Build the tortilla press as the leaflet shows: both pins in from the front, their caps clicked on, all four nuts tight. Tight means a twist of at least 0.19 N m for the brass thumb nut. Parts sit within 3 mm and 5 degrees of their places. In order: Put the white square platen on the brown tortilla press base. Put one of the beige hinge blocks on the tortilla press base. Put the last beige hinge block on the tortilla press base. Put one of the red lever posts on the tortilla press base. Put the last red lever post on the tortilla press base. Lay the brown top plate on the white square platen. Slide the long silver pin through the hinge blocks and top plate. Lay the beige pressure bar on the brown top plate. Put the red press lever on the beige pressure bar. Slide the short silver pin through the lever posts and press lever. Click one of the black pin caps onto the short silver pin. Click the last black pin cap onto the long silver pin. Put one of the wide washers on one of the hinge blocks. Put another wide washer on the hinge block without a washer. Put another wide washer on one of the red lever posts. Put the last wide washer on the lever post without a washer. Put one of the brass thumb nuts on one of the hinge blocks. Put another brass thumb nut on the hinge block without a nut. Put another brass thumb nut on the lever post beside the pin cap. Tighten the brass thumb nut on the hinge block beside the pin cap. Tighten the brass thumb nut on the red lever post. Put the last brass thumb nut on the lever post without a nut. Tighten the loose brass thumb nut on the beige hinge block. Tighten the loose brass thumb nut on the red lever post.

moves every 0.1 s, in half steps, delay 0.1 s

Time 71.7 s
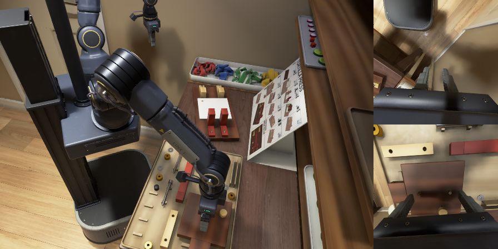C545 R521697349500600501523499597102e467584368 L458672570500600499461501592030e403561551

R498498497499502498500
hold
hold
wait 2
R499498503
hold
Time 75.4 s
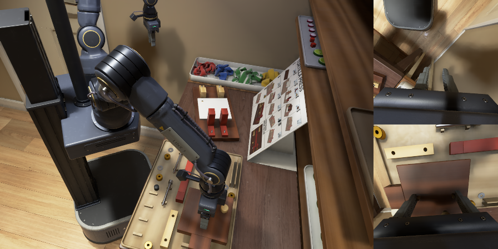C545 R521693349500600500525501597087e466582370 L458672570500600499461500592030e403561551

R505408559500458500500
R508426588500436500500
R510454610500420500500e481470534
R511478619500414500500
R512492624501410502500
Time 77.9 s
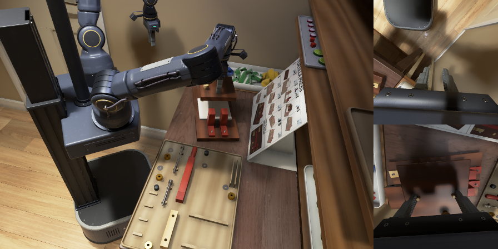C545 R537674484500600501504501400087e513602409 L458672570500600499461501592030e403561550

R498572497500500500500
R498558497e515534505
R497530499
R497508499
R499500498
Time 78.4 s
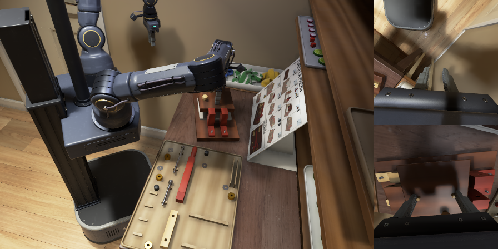C545 R537689484500600500504500400087e516609410 L458672570500600499461501592030e403561550

hold
hold
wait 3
R498494497
hold
hold
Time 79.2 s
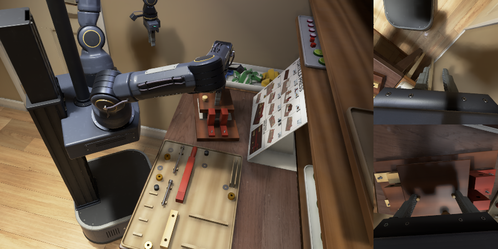C545 R537689483500600500504500400087e516610410 L458672570500600499461501592030e403561550

hold
R498498501
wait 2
R499498498
R499500498
R499504498
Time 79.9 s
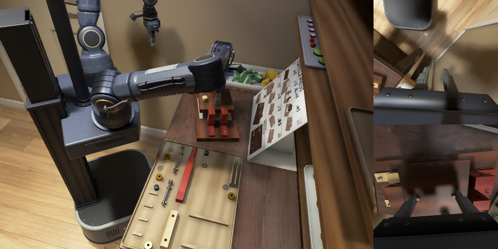C545 R537689483500600500504500400087e516610410 L458672570500600499461501592030e403561550

R497506499
R497506499
R497508499
R497508499
R497508499
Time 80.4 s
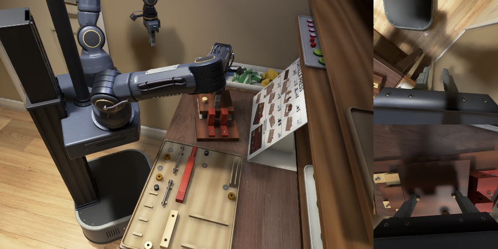C545 R537692483500600500504500400087e517611410 L458672570500600499461501592030e403561550

R499508498
R499508498
R499508498
R497508499
R497508499
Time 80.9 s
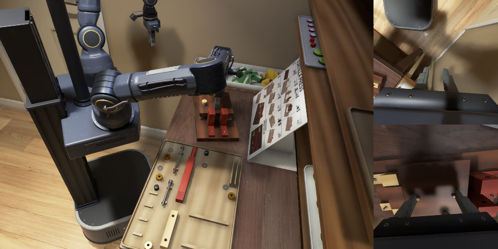C545 R537695483500600500504500400087e517612411 L458672570500600499461501592030e403561550

R499508498
R499508498
R499508498
R498506501
hold
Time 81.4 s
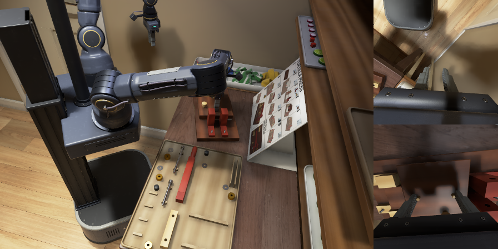C545 R537698483500600500504500400087e518614411 L458672570500600499461501592030e403561550

R499496498
R499496498
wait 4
R497498499500500500514
R497498499500500500512
hold
hold
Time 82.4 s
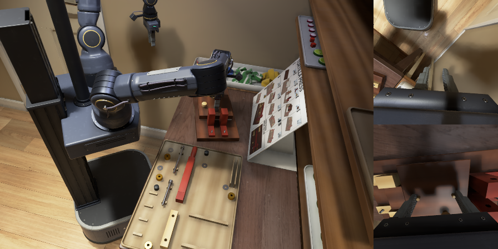C545 R537698483500600501504501400090e518614411 L458672570500600499461501592030e403561550

hold
hold
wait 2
R499490498
R499476498500500500460
R497450499500500500460
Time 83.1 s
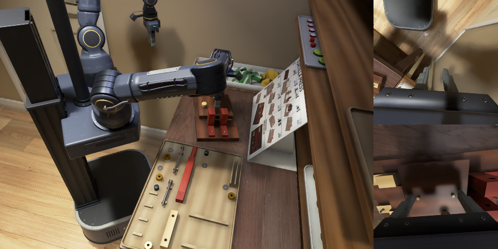C545 R537697483500600500504500400099e518613411 L458672570500600499461501592030e403561550

R498428497500502500460
R491420487500508500500
R484434468500520500460e475458469
R468460440500540500460e465458446
R455484413500560500465e451452429
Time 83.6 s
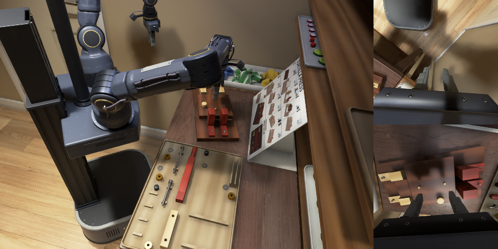C545 R534681479501600501494501400059e513603407 L458672570500600499461501592030e403561550

R443496394500574500500e434442421
R439498385500580500500e418436422
R438500383501582502500
R438502383499582503500
R437504381499584503500
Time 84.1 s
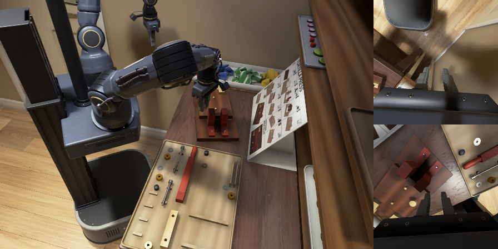C545 R520680450501600501432501427024e494588388 L458672570500600499461501592030e403561551

R439510385500582500500
R437528381500582500500
R439548385498580501500
R441570388499578503500
R449580404500566500500e495514474
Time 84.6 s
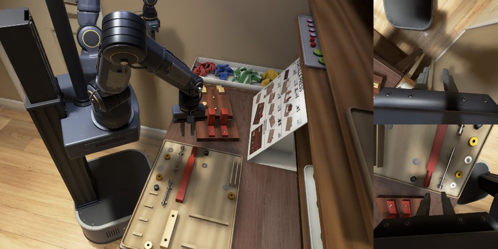C545 R504688420501600500400501493024e467571384 L458672570500600499461501592030e403561551

R462574434500546500500e517532465
R475562459500530500500
R489540479498514501500
R496520493
R500506500
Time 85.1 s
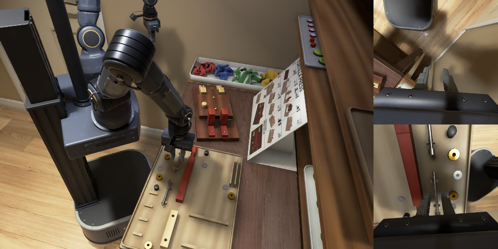C545 R497704407500600500403500524024e470578377 L458672570500600499461501592030e403561551

R498502501499500498500
hold
hold
R500504500
R498512501
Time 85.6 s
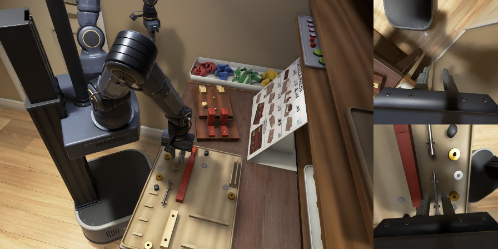C545 R497704407500600500403500524024e471578376 L458672570500600499461501592030e403561551

R498522501
R498528501
R498524501
R498516501
R498506501
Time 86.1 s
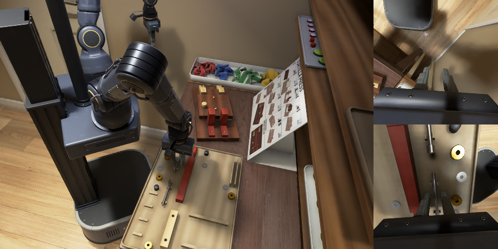C545 R497710407500600500403500524024e476584374 L458672570500600499461501592030e403561551

hold
hold
R497498499500500500476
hold
hold
hold
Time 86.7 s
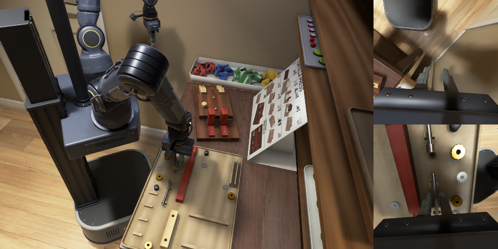C545 R497711408500600500403500524010e477584374 L458672570500600499461501592030e403561551

hold
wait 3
R497486499
R497470499
R497442502
R498422508500496500500
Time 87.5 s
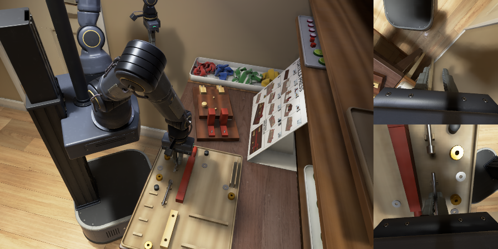C545 R497708407500600500403500524007e475582375 L458672570500600499461501592030e403561551

R501426531500484500500
R502450561501468502500
R506476594501450502500e533512502
R510492618503436501500e576540496
R512498631502430499500e604554509
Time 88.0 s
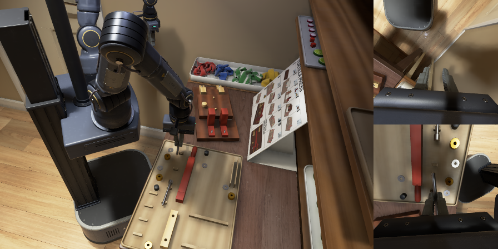C545 R497694419500600499400500503007e468573383 L458672570500600499461501592030e403561551

R510496639502426499500e615560530
R511496641500426500500e618566552
R511498641500426500500e614566571
R512500638502426499500e600562587
R511498641502424499500e587562601
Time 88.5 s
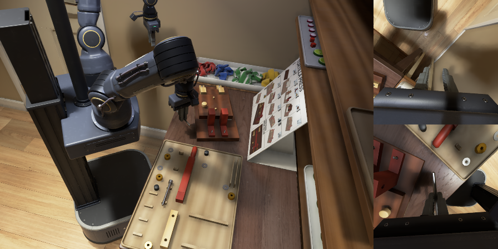C545 R501693455500600499419499441007e497588392 L458672570500600499461501592030e403562550

R512498638502426499500e572560606
R510498639502428499500e557558613
R512500635502428499500
R512500624500432500500
R509500602500446500500
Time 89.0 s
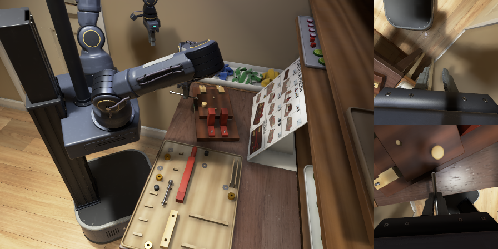C545 R504693491500600500474500404007e515603421 L458672570500600499461501592030e403561550

R506504568502464499500
R503526534503480501500
R500544512503492501500e511538517
R500544500
R501532497
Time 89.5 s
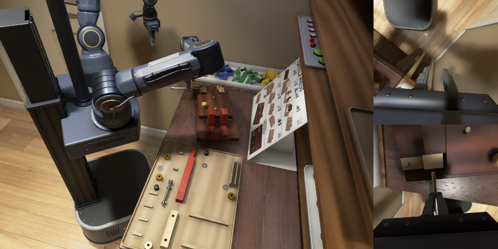C545 R506699508499600500504500400007e518612436 L458672570500600499461501592030e403561550

R499518498
hold
hold
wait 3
R501498497
hold
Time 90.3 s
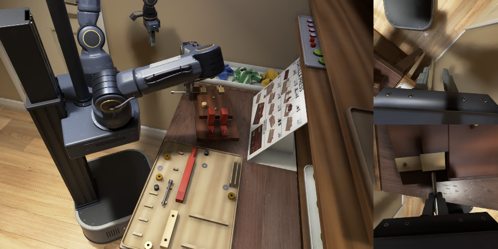C545 R506704508500600500504500400007e519615436 L458672570500600499461501592030e403561550

R503498498
R506498498
R509498499
R509498499
R509498499
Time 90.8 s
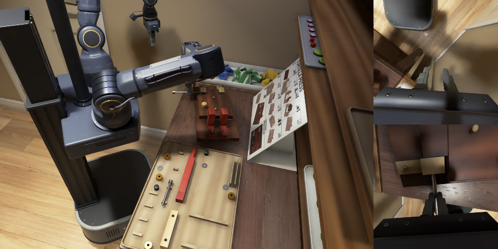C545 R508703508500600500504500400007e519615436 L458672570500600499461501592030e403561550

R512498500
R512498500
R512498500
R511498498
R511498498
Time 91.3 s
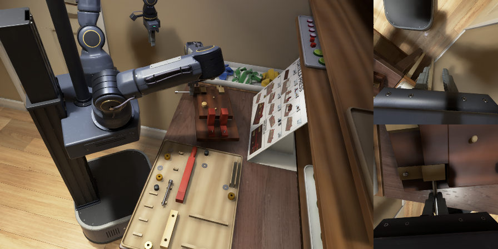C545 R511703508500600500504500400007e519616435 L458672570500600499461501592030e403561550

R509498499
R510498501
R512498500
R512498500
R511498498
